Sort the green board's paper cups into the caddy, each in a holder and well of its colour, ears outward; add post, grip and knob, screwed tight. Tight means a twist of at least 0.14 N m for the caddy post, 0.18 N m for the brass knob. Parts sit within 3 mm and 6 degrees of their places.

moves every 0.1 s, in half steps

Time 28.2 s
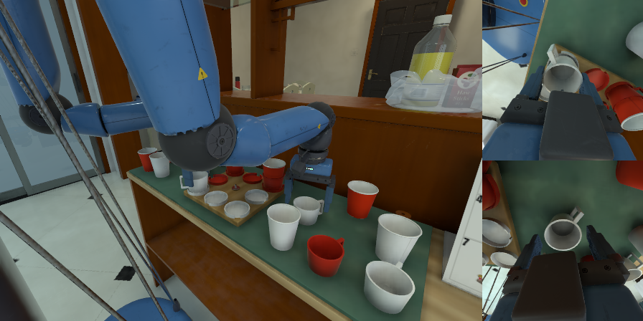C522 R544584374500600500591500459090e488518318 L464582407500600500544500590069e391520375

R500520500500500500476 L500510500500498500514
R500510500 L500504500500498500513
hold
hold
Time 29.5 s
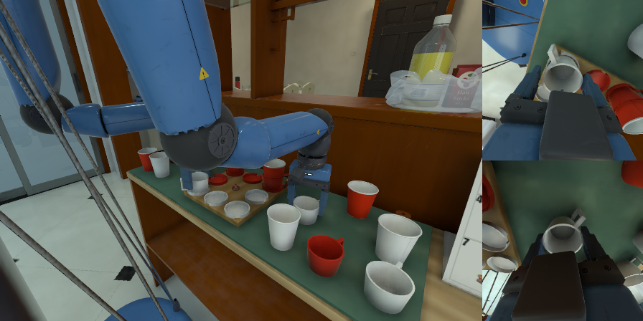C522 R544588374500600500591500458070e488518318 L464583407500600500544500590082e391520375

R479472513500520500500 L492452506500502500500
R467462518500530500500 L483436513500504500500
R454458527500542500500 L468436528500506500500
R444460535500552500500 L449448545500508500500
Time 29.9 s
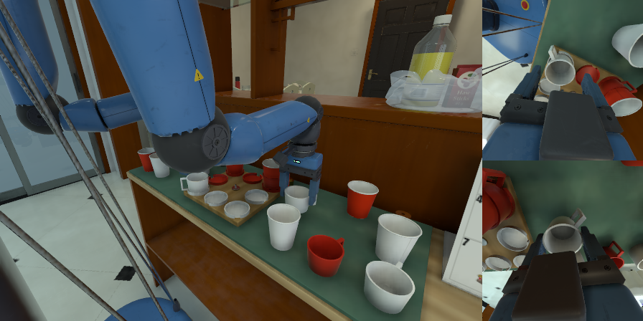C522 R539581378501600500581500442070e485518317 L462572409500600500545500589082e389520374

R438470538500558500500 L430468560500512500500
R433482540500562502500 L418486571502514502500
R433492540500564502500 L411496577502516502500
R437498540502560500500 L409500579500516502510
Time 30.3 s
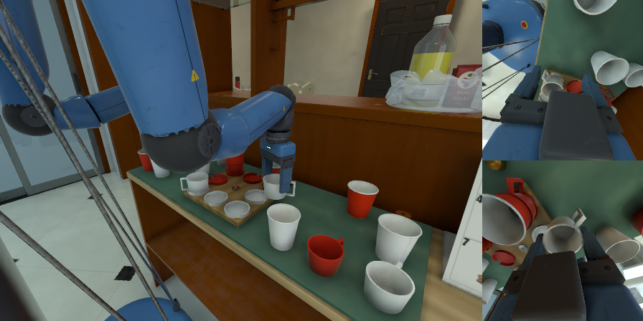C522 R523576387501600499542499409070e482519319 L444566425501600500555500584082e387520370

R448500533502552500500 L411500579502516502500
R458500526500542502500 L415500575502516502500
R469500520500530502500 L426500564502512502500
R479502513500520500500 L441502550502510502500
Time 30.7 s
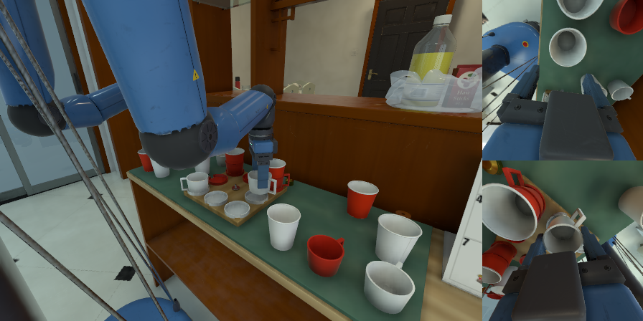C522 R513576393500600499511499401070e481518320 L426566441501600500564500577092e391520370

R490506505502510500500 L462504534
R498508502 L479506519500504502500
R500510500 L490510507
R500508500500500500500 L496512502
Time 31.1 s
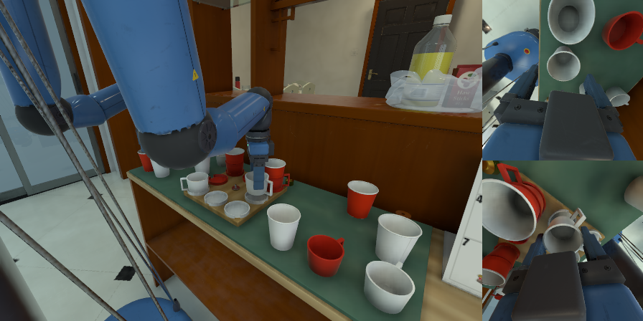C522 R512577394500600500507500400070e481518320 L420567446500600500566500575092e392520372

R500506498 L500510500502500500500
R500504500 L500508500
hold
R500500500
